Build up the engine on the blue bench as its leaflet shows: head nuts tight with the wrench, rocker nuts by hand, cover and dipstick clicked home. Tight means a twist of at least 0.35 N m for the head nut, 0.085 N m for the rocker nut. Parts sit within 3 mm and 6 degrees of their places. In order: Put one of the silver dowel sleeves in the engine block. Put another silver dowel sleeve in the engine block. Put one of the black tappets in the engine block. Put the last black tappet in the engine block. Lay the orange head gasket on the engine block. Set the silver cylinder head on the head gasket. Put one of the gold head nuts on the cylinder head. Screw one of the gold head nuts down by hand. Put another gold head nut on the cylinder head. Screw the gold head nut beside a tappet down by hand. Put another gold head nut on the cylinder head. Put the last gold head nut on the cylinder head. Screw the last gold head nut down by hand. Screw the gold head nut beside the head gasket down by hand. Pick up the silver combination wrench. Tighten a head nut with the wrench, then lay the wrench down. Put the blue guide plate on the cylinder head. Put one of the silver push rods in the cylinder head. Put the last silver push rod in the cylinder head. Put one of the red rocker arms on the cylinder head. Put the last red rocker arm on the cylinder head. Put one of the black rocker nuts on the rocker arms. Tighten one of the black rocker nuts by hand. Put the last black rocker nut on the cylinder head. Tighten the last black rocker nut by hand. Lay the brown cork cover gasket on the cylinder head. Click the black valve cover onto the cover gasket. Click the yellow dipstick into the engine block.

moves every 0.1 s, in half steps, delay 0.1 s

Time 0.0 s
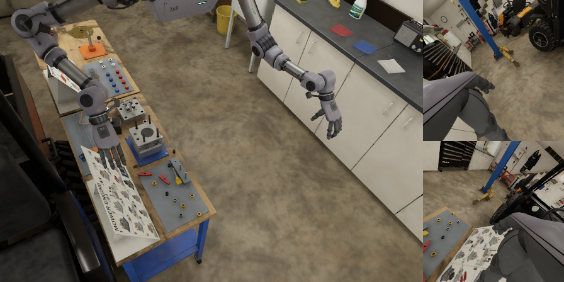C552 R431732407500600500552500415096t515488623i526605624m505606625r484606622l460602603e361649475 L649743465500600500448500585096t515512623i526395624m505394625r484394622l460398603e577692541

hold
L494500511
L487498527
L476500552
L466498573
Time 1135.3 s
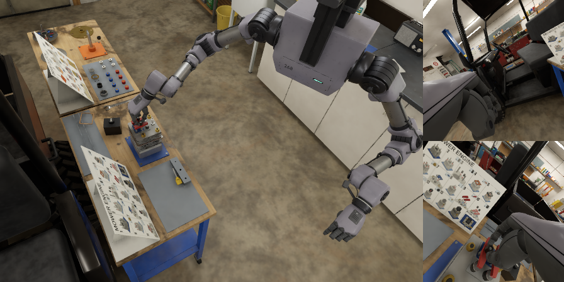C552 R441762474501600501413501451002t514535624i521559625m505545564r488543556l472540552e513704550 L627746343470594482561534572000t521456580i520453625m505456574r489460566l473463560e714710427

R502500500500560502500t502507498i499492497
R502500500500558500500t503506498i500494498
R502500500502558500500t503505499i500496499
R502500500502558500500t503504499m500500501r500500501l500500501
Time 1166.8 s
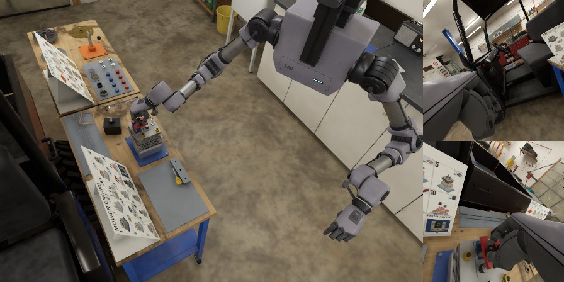C552 R441762474501600500401501516000t513535624i521557625m505544563r488542556l472539552e521720531 L627746343470594482561534572000t521456580i520453625m505456574r489460566l473463560e714710427

R500500502500526500500t505514495l500501499
R500500502502526500500i499487495
R502500502502526500500t506514496
R502500502500526500500
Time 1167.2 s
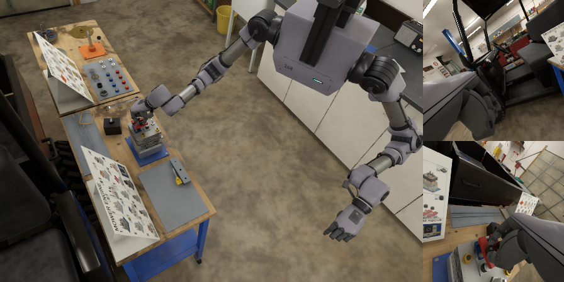C552 R441762474501600500406501534001t512535624i521557625m505545563r488543556l472540551e522722525 L627746343470594481561534572000t521456580i520453625m505456574r489460566l473463560e714710427

R502500502500526500500
R500500502502526500500
R502500502502528500500t507512496i499488495
R502500502502528500500t507511497i499489496
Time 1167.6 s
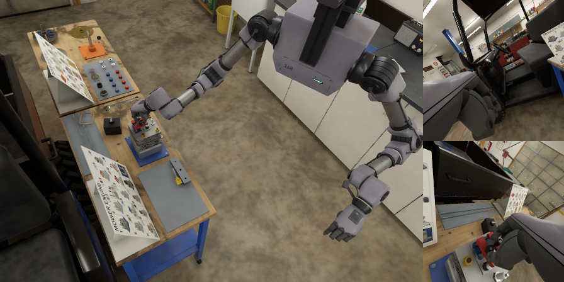C552 R441762474501600500414501550001t512536624i521557625m505545563r488543556l472540551e522724518 L627746343470594482561534572000t521456580i520453625m505456574r489460566l473463560e714710427

R502500502500524500500t507510497i499490496
R502500500500516500500
R502500500500510500500i499490496
Rt507509497
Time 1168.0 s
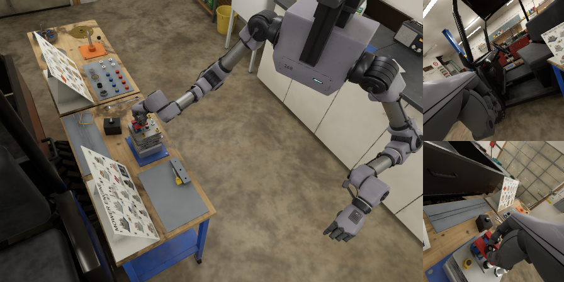C552 R442762474501600500422500563001t513535624i521558625m505545563r488543556l472540551e522724513 L627747343470594482561534572000t521456580i520453625m505456574r489460566l473463560e714710427

Rt506510497i499489496
Rt505511496i499488495
Rt505513496i499486495
Ri499485494
Rt505514495i499484494
Ri499485494
Rt505513495i499486494
hold
Rt502507498i499492497
Rt500501500i500499500
Rt500499500i500501500
hold
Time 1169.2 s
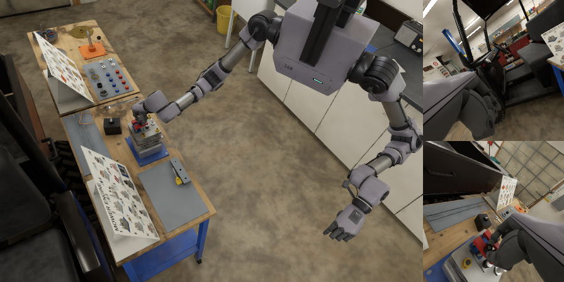C552 R442762474501600501423500564001t514535624i521559625m505545563r488543556l472540551e522724513 L627747343470594482561534572000t521456580i520453625m505456574r489460566l473463560e714710427

Rt501499500i500500499
Ri500500499
Rt501496500i500503500
hold
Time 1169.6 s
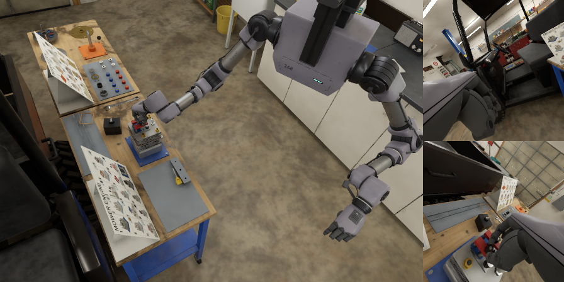C552 R442762474501600500423500564004t514533624i522561625m505545563r488543556l472540551e522724512 L627746343470594482561534572000t521456580i520453625m505456574r489460566l473463560e714710427

Rt501496500
Ri500501500m500499504r500498504l500499503
R500496500i500501500m500499506r500499505l500499504
R498490500m500500506r500499506l500499504
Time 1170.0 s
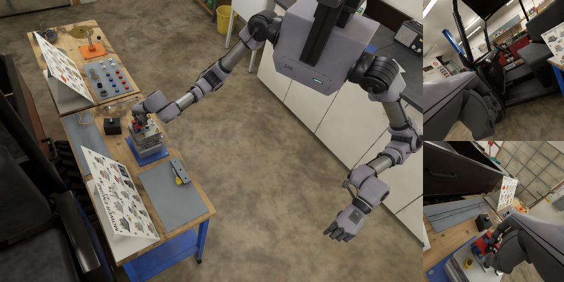C552 R442762474501600500423500563010t515529624i522564625m505545563r488542556l472540551e522724512 L627746343470594482561534572000t521456580i520453625m505456574r489460566l473463560e714710427

R498480500m500500506r500499506l500499505
R498472500m500500505
R502470500500498500500m500499504r500499503l500499504
R506468499500492500500m500500503r500500502
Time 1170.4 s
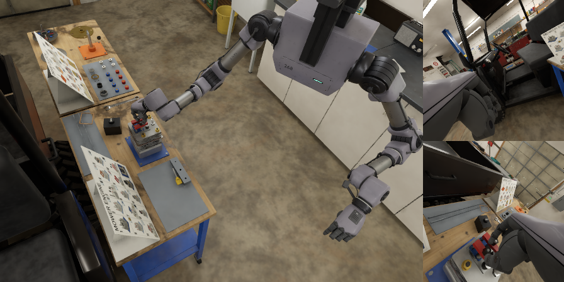C552 R441759474501600500423500563010t515529624i522564625m505544571r489540564l473538557e521723513 L627746343470594482561534572000t521456580i520453625m505456574r489460566l473463560e714710427

R511470496502482500500
R516470490502472500500m500500501r500500501
R523474485500466500500
R527482482498466500500
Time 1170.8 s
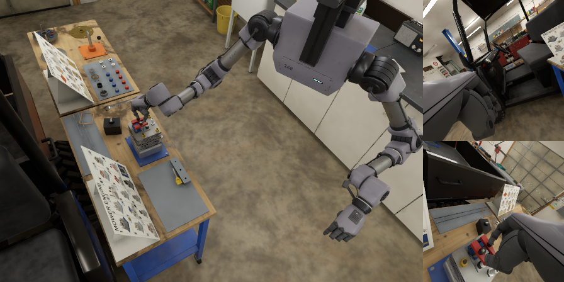C552 R443752473500600501416500554010t515529624i522564625m505544574r489540566l473538559e520723516 L627746343470594482561534572000t521456580i520453625m505456574r489460566l473463560e714710427

R528488480500466500500
R528488476500464498500
R528490476500464498500
R526490478498466500500
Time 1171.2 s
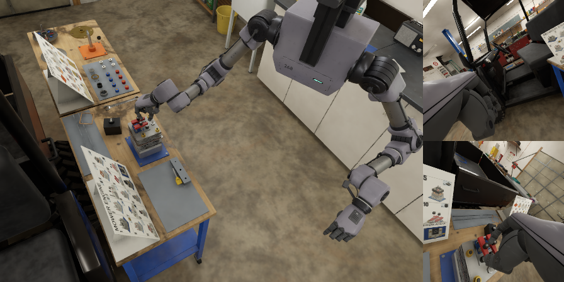C552 R449749468500600501405500531010t515529624i522564625m505544574r489540566l473538559e523724521 L627746343470594482561534572000t521456580i520453625m505456574r489460566l473463560e714710427

R528490480498466500500
R528490478500466500500
R526490478500466498500
R528488478500464498500
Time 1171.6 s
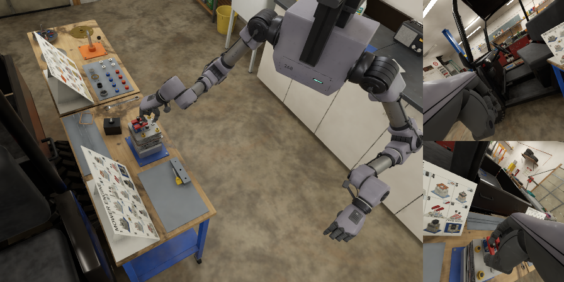C552 R455747464500600501400500507010t515529624i522564625m505544574r489540566l473538559e526724525 L627746343470594482561534572000t521456580i520453625m505456574r489460566l473463560e714710427

R526488480500464500500
R528490480498464500500
R528490478498466498500
R528488478500466498500
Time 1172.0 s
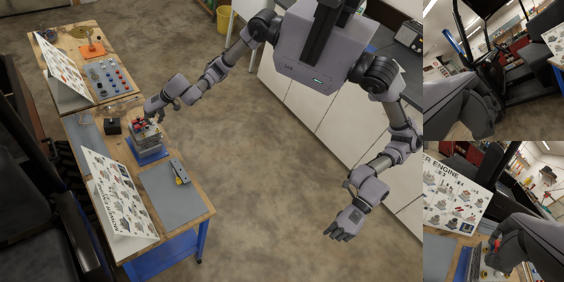C552 R461744459500600501402500481010t515529624i522564625m505544574r489540566l473538559e527724529 L627746343470594482561534572000t521456580i520453625m505456574r489460566l473463560e714710427

R526488478500464500500
R528490478500464500500
R528492480498466498500
R524494480498472498500
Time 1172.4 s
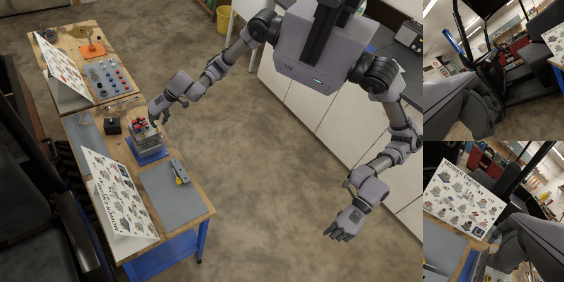C552 R466742455499600501410500457010t515529624i522564625m505544574r489540566l473538559e527723531 L627746343470594482561534572000t521456580i520453625m505456574r489460566l473463560e714710427

R519492484500476500500
R514494487500482500500
R509496492500488500500
hold
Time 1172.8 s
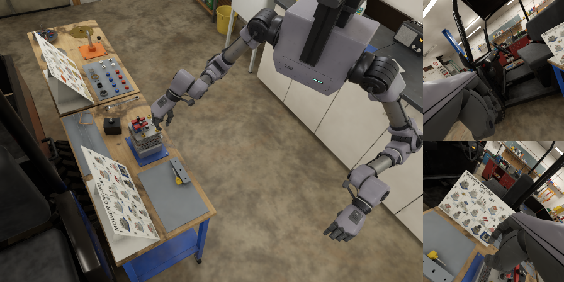C552 R471741451500600500419500442010t515529624i522564625m505544574r489540566l473538559e527723532 L627746343470594482561534572000t521456580i520453625m505456574r489460566l473463560e714710427

hold
R500500500
hold
B500499500
B500494501
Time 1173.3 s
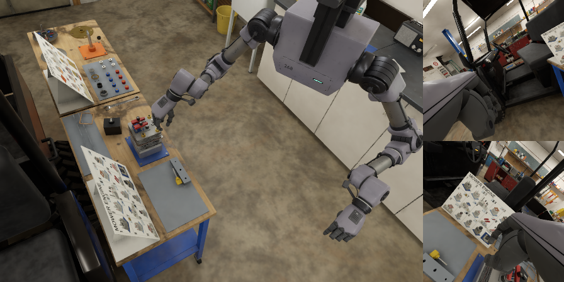C552 R471741451500600501420500440010t515529624i522564625m505544574r489540566l473538559e527723533 L627746343470594482561534572000t521456580i520453625m505456574r489460566l473463560e714710427

B499487502
B497478502
B495471503
B495464504
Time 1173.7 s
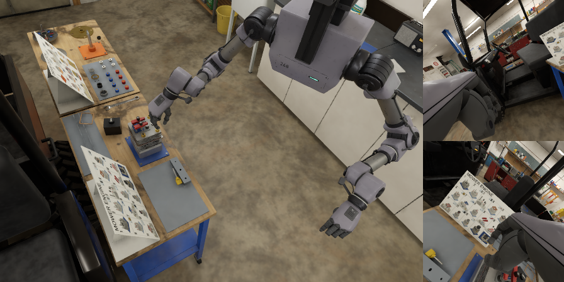C552 R467741454500600501420500440010t515529624i522564625m505544574r489540566l473538559e523723535 L623746347470594481561534572000t521456580i520453625m505456574r489460566l473463560e711710430

B494457505
B493451506
B493445507
B492440507
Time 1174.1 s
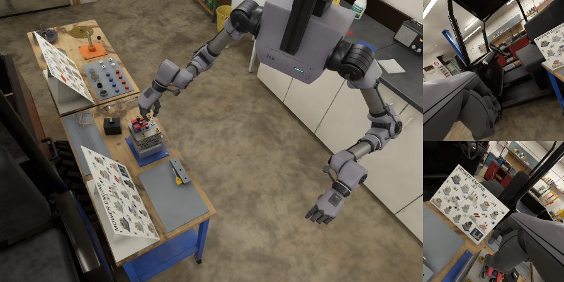C552 R454741465500600501421500438010t515529624i522564625m505544574r489540566l473538559e510723546 L612746359470594481560534573000t521456580i520453625m505456574r489460566l473463560e699710443

B492436507
B491433508
B490429509
B490426509
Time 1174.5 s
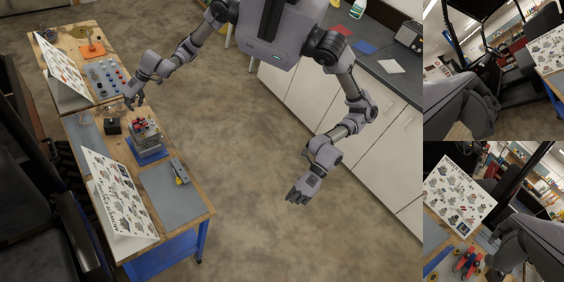C552 R434741479500600500423500437010t515529624i522564625m505544574r489540566l473538559e489723561 L594746377471594480558534574000t521456580i520453625m505456574r489460566l473463560e680710462

B490426508
B490425509
B490424509
B490427509
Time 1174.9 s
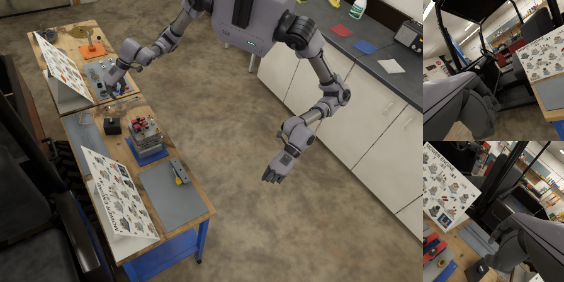C552 R411741496500600501424500435010t515529624i522564625m505544574r489540566l473538559e464723579 L574746398471594480556534576000t521456580i520453625m505456574r489460566l473463560e658710485

B490428508
B491431508
B491434508
B492439507
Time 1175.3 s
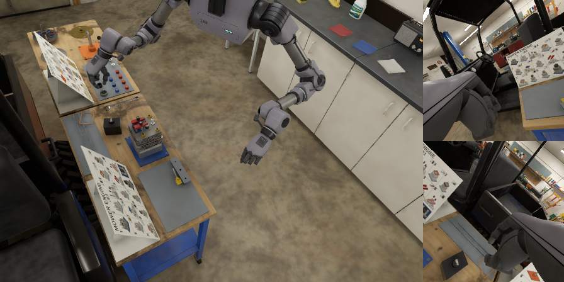C552 R388740511499600501426500433010t515529624i522564625m505544574r489540566l473538559e439723595 L553747417472594479554534577000t521456580i520453625m505456574r489460566l473463560e635710507

B492443507
B493448506
B494454505
B495460505
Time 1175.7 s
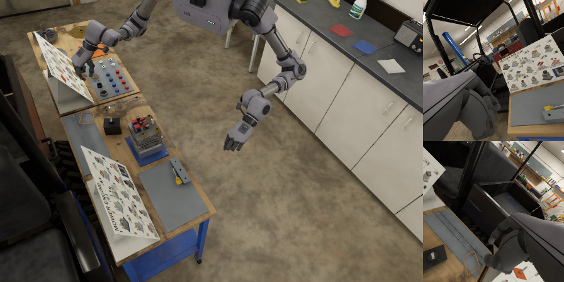C552 R371741522500600501427500431010t515529624i522564625m505544574r489540566l473538559e419723608 L538746432472594478553534578000t521456580i520453625m505456574r489460566l473463560e617710523

B496467504
B496474503
B497482502
B498490501
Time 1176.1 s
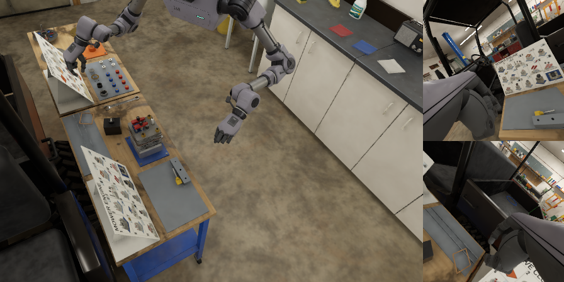C552 R360740528500600501428500431010t515529624i522564625m505544574r489540566l473538559e407723616 L528747440472594478552534579000t521456580i520453625m505456574r489460566l473463560e605710533

hold
hold
hold
hold
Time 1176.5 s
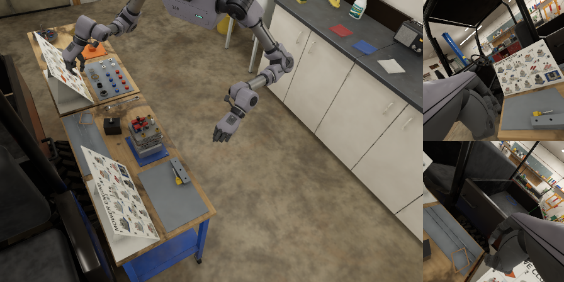C552 R359741529500600500428500431010t515529624i522564625m505544574r489540566l473538559e405723617 L527746441472594478552534579000t521456580i520453625m505456574r489460566l473463560e603710535

hold
R500504500 L500504500
R500514500e500514500 L500514500e500514500
R500530500e498532500 L500530500e502530500
R500540500e498544500 L500540500e503542497
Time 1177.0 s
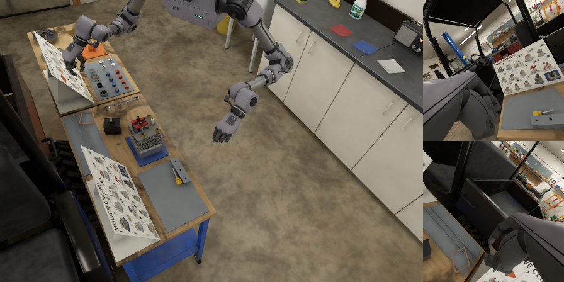C552 R359742529500600501428500431010t515529624i522564625m505544574r489540566l473538559e405723617 L527748441472594478552534578000t521456580i520453625m505456574r489460566l473463560e603711535

R500538500e498540500 L500538500e502538500
R500522500 L500522500
hold
L500502500
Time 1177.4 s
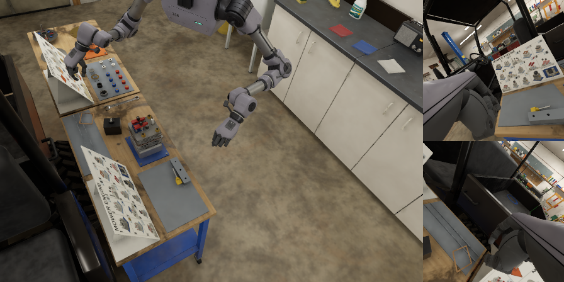C552 R359749529500600501428500431010t515529624i522564625m505544574r489540566l473538559e405731617 L527755441472594478552534579000t521456580i520453625m505456574r489460566l473463560e603719535

R500502500
hold
hold
Rt500498501i500503501
Rt500490502i501512502
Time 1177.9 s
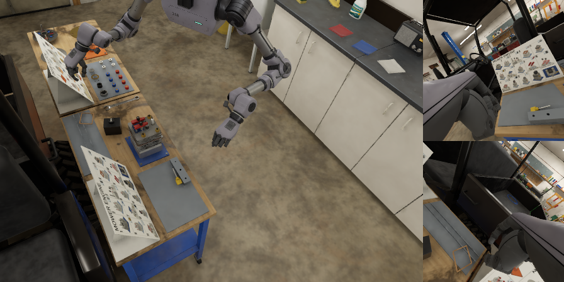C552 R359749529500600501428500431010t515529624i522564625m505544574r489540566l473538559e405731617 L527755441472594478552534579000t521456580i520453625m505456574r489460566l473463560e603719535

Rt500476502i503526502
Rt500466500i503531500
Rt501471498i503528497
Rt500481497
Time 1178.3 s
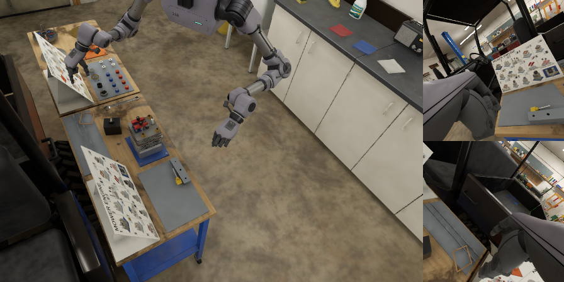C552 R359749529500600501428500431053t515500626i525594627m505544574r489540566l473538559e405731617 L527755441472594478552534579000t521456580i520453625m505456574r489460566l473463560e603719535

hold
hold
hold
hold
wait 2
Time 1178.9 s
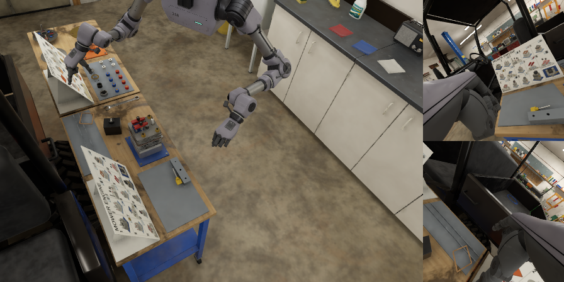C552 R359749529500600501428500431071t515488623i526605625m505544574r489540566l473538559e405731617 L527755441472594478552534579000t521456580i520453625m505456574r489460566l473463560e603719535

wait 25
R499514494500494502500t500507502i500499501
R499530488500486502500t500510502i500496501
R500548480499478504500t500513501i499492501
R497562476499474506500t500512498i499491501
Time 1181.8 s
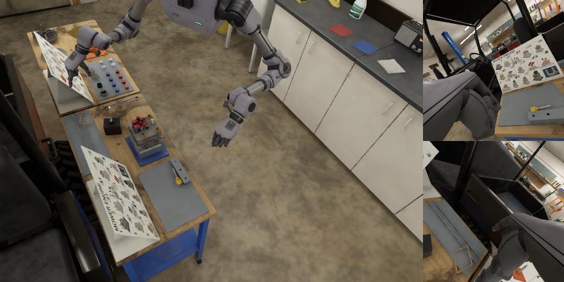C552 R359753527498600501433499426062t515495625i526602625m505544574r489540566l473538559e407732616 L527755441472594478552534579000t521456580i520453625m505456574r489460566l473463560e603719535

R497568476499470506500t500510494i499490500
R498570474499468506500t500510490i499490496
R498568474499470506500t500510487i499490492
R498570474499470506500t500504493i499490488
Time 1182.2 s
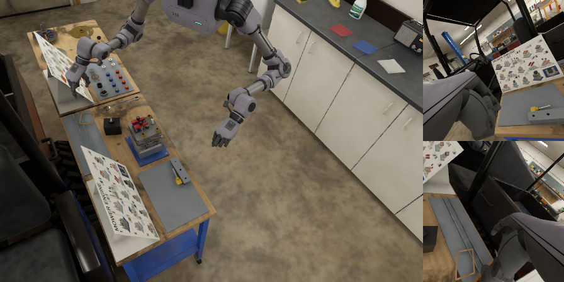C552 R358767522494600500450497413040t515510617i524587624m505544574r489540566l473538559e412735613 L527755441472594478552534579000t521456580i520453625m505456574r489460566l473463560e603719535

R500572473497470507500t500504494i499491488
R498570474497470507500t500505497i499491492
R498568472499470506500t500508497i499491496
R497568474499472506500t500510499i499490499
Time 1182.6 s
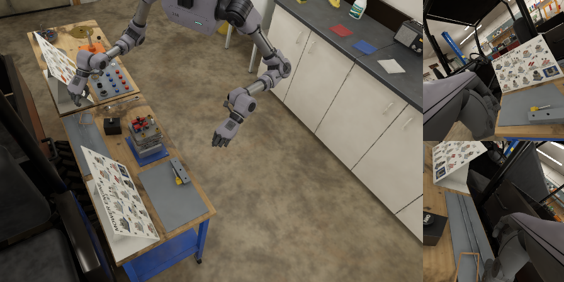C552 R358782516490599497470494405027t515517609i523575610m505544574r489540566l473538559e415737608 L527755441472594478552534579000t521456580i520453625m505456574r489460566l473463560e603719535

R495572478499476504500t500511499i499490499
R495572485498480502500t500510500i499495500
R493570487498484502500i499495500
R493570487500486502500t500495500i500498499m500500499r500500499
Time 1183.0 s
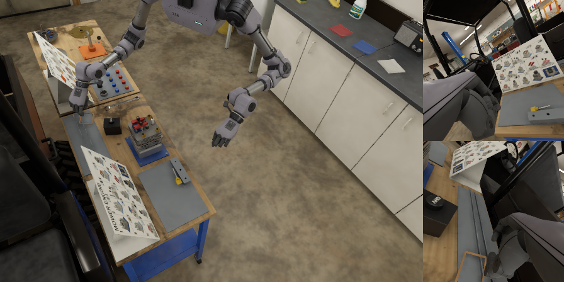C552 R357797512488599495487494401010t515529608i523565610m505544574r489540566l473538559e415738601 L527755441472594478552534579000t521456580i520453625m505456574r489460566l473463560e603719535

R496564491500488500500i500499500m500500499r500499500
R496554493500490500500t500496500i500499500m500499500r500499500
R497542495500494500500t500503500m500500501r500500501
R497530497500496500500
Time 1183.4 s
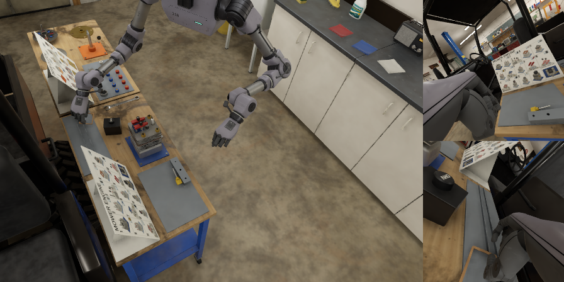C552 R356809510488599494495494400013t515525609i522563610m505543574r489539566l473538559e414737593 L527755441472594478552534579000t521456580i520453625m505456574r489460566l473463560e603719535

R498516498t500505500i500499500r500501500
Rt500501499i500498499m500500499
R500500500t501503498i500495498m500500497r500500497l500500498
Rt500501500i500501500m500500499r500499500l500499500
